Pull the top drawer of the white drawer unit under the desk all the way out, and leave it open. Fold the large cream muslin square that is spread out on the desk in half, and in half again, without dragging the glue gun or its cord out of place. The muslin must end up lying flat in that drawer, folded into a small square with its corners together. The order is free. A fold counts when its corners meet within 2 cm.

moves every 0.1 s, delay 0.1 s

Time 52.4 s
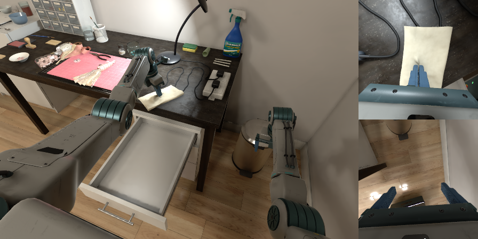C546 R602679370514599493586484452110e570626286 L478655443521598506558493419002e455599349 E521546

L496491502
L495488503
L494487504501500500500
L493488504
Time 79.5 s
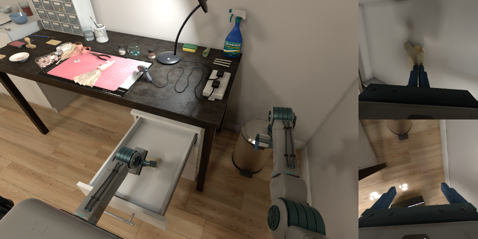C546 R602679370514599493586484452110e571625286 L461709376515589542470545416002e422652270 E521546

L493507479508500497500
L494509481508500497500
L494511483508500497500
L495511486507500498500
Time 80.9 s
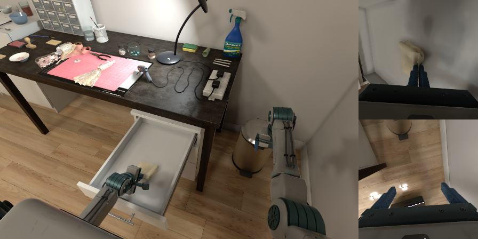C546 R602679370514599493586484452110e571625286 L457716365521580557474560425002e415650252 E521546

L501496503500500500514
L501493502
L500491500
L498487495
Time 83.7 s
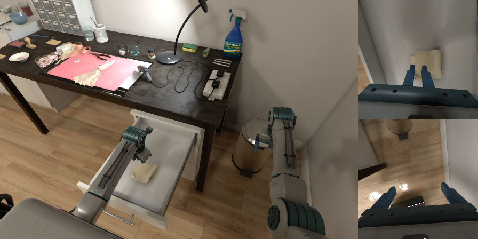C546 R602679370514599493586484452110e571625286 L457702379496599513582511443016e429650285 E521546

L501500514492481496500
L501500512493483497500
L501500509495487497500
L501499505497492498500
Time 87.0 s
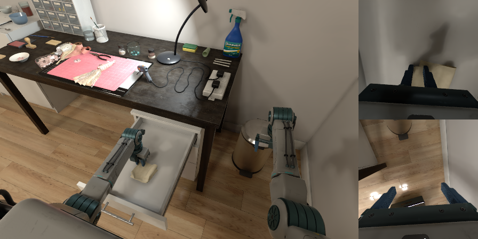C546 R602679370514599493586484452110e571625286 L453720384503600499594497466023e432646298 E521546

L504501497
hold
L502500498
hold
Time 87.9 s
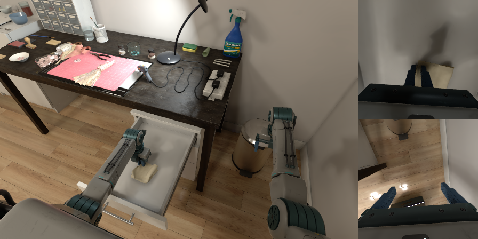C546 R602679370514599493586484452110e571625286 L455720383503600499594497466012e433646297 E521546

L501497499
L501496499500500500496
hold
L500497499
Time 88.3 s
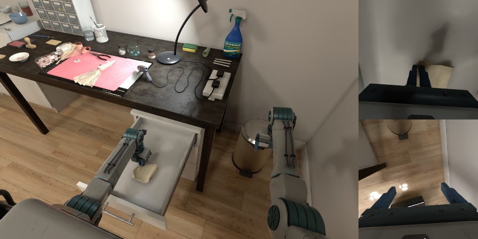C546 R602679370514599493586484452110e571625286 L455719383503600498594496466006e433647297 E521546

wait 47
L500498500500500500495
L499498500
L498498500
L497499500
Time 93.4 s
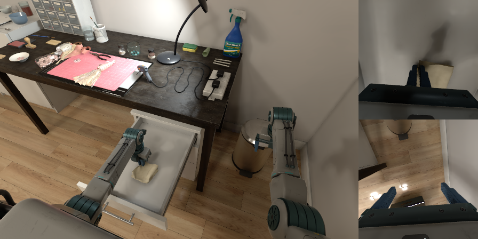C546 R602679370514599493586484452110e571625286 L455719383503600498594496466006e433646297 E521546

L497499500
hold
hold
L500498500
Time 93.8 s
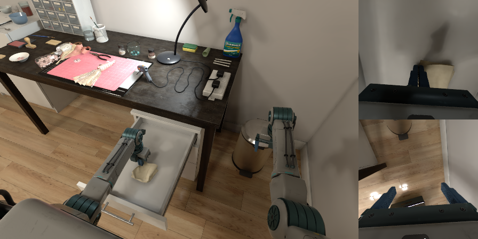C546 R602679370514599493586484452110e571625286 L454719383503600498594496466002e432646297 E521546

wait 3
L501496500501501500500
L502493501501502500500
L504491502501504500500
L506491503500506500500
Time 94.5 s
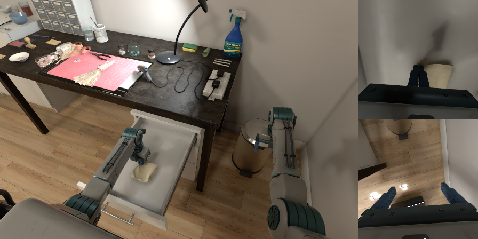C546 R602679370514599493586484452110e571625286 L455718384503600499593497465002e432646297 E521546

L509493503500508500500
L511496503500509500500
L511499502500508500500
L510501501500507500500
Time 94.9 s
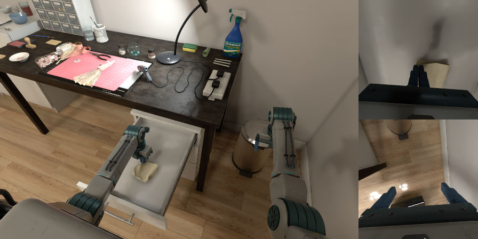C546 R602679370514599493586484452110e571625286 L457716385503600499590496457002e434646299 E521546

L508502500500506500500
L506502500500505500500
L504501500
hold
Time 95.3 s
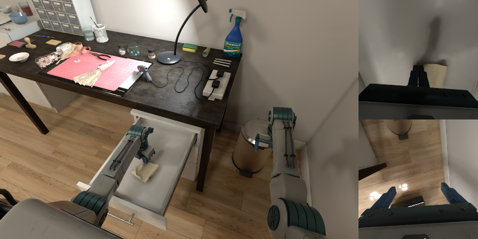C546 R602679370514599493586484452110e570625286 L460717385503600498586496449002e437646300 E521546

L501499499
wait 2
L500501499501500502500
L500502500502500503515
L499502500502500503500
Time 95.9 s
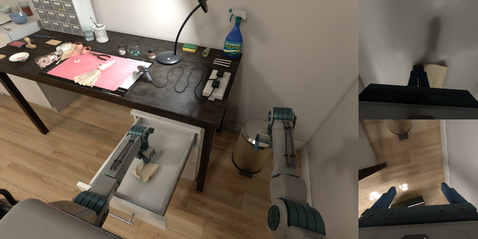C546 R602679370514599493586484452110e571625286 L461718385503600498586497449002e438646300 E521546

L498500501502500502522
L497499501
L497499501
L497498501
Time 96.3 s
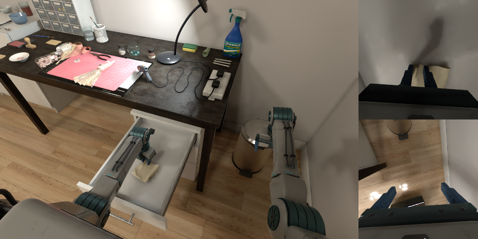C546 R602679370514599493586484452110e570625286 L460719386500600501586500449024e438646299 E521546

L497498501
L496498502
L494499503
L493499504
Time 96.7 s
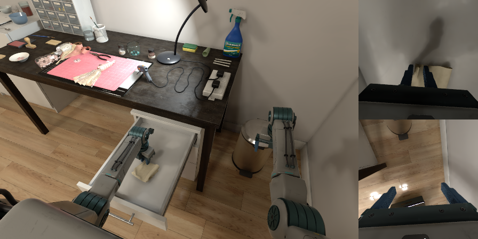C546 R602679370514599493586484452110e571625286 L459719386500600501586500449024e438646300 E521546

L492499504
L493499503
L493499503
hold
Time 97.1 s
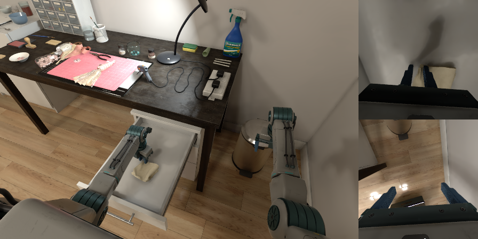C546 R602679370514599493586484452110e571625286 L456719388500600501586500449024e436645301 E521546

hold
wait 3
L500499499
L500500499
L500501499
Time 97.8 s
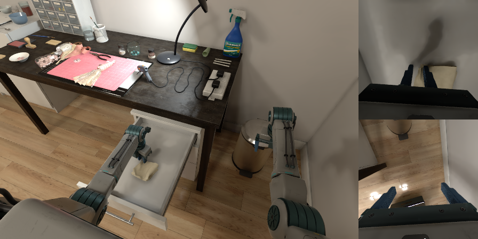C546 R602679370514599493586484452110e571625286 L455719389500600501586500449024e436645302 E521546

L500501499
L500502499
hold
hold
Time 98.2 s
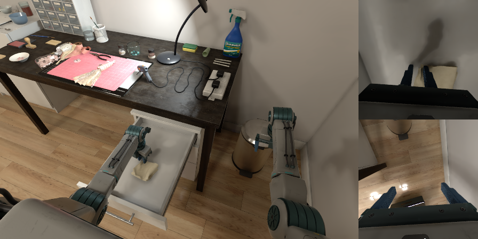C546 R602679370514599493586484452110e570625286 L455720389500600501586500449024e436645302 E521546

hold
L500497499
L500491499
L502482499
L504474498
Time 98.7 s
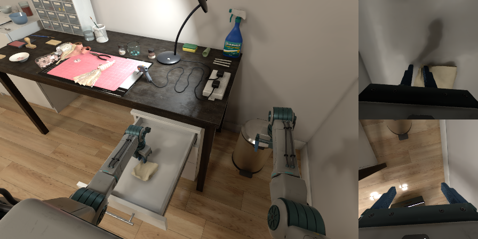C546 R602679370514599493586484452110e571625286 L455719389500600500586500449024e436645302 E521546

L509468496
L512466494499500500500
L513470494
L511475495
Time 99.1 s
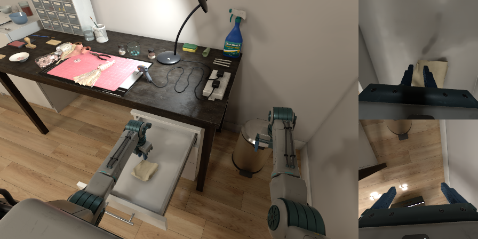C546 R602679370514599493586484452110e571625286 L458709388500600501586500449024e435646300 E521546

L507485497
hold
hold
hold
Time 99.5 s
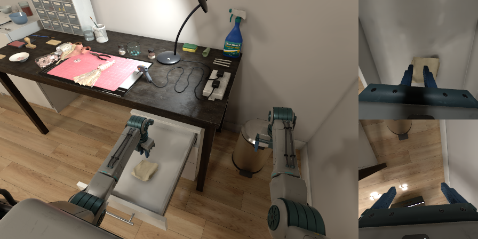C546 R602679370514599493586484452110e570625286 L460703387500600500586500449024e435646299 E521546

L500500499500504500500
L499502499500509500504
L499505500500514500500
L498506500500518500507
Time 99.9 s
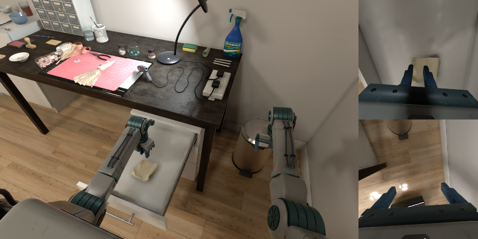C546 R602679370514599493586484452110e570625286 L460704387500600500582500443024e436646299 E521546

L498507500499520499500
L498507499499520499500
L498507500500520499500
L497507500500520500505
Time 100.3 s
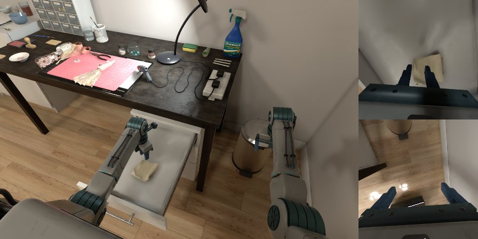C546 R602679370514599493586484452110e570625286 L460706387501600498569498427031e436646300 E521546

L497507500500520500500
L497507499499520500500
L498508499500520499500
L498508500500520499504
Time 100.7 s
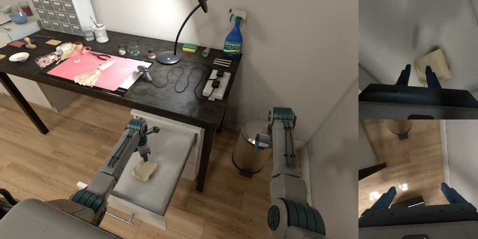C546 R602679370514599493586484452110e571625286 L459710387501600498545498411036e436645301 E521546

L498508500500519499500
L498508500500516500500
L499511499500511500500
L500513499
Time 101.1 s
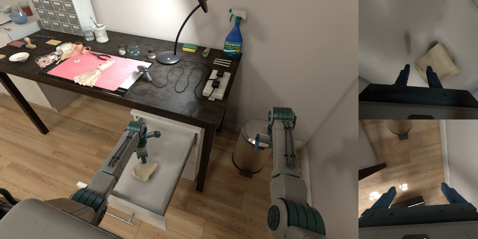C546 R602679370514599493586484452110e571625286 L458714387501600497525497403040e436645301 E521546

L500512499
L500510499
hold
hold
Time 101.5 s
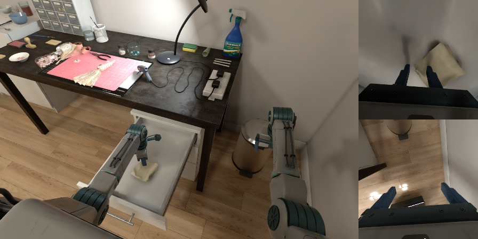C546 R602679370514599493586484452110e571625286 L458718387501600497522497402040e437645302 E521546

L501499500
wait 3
L500499499
L500500499
hold
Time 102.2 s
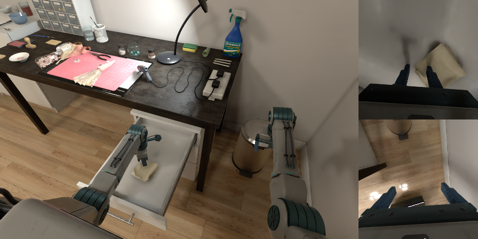C546 R602679370514599493586484452110e571625286 L458719387501600497522497402040e438645302 E521546

L500500499
L500500499
L500501499500500500494
L501501498
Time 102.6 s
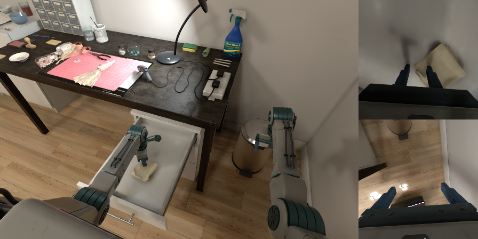C546 R602679370514599493586484452110e571625286 L458720387501600497522497402040e438645302 E521546

L501500497499500500488
L501500495
L501500495499500500493
L501500494499500500500
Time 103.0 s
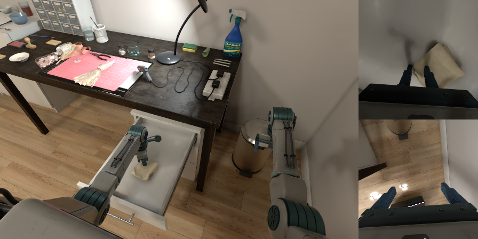C546 R602679370514599493586484452110e570625286 L458720387501600496522496402028e438645302 E521546

L501500495499500500494
L501500495499500500500
L501501495499500499500
hold
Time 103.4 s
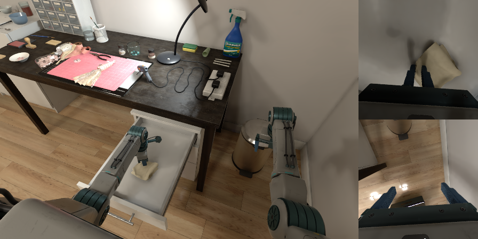C546 R602679370514599493586484452110e571625286 L458720385501600495522495403015e438645302 E521546

L500500497499500500500
hold
hold
hold
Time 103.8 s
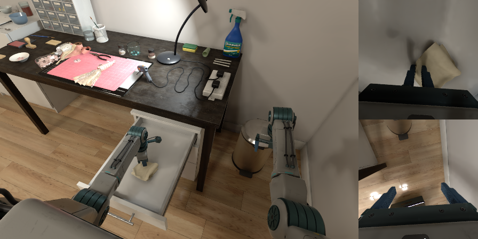C546 R602679370514599493586484452110e571625286 L458720385501600494522494403015e438645301 E521546

L500500498500500500496
L500500496
L501500495500501500493
L501500495
L501500495500500500493
